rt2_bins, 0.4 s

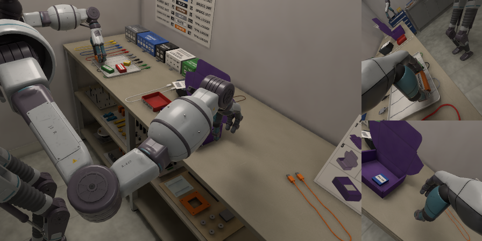R 635 -549 1031, 1 0 -100, 98 21 1, 60, tips 22 18 153, 29 98 155, 6 98 155. L 617 561 900, 1 0 -100, 7 100 0, 67, tips 21 -15 153, 30 -102 155, 6 -102 154. Base. Camera -47 -1167 1697, 50 65 -57, 81 -58 6

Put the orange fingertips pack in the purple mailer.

0 128 128 128 128 128 128 127 128 128 128 128 128 128 128 128 128 130 102 191 127 129 129 144 128 128 128 128 128 128 128 128 128 128 128 128
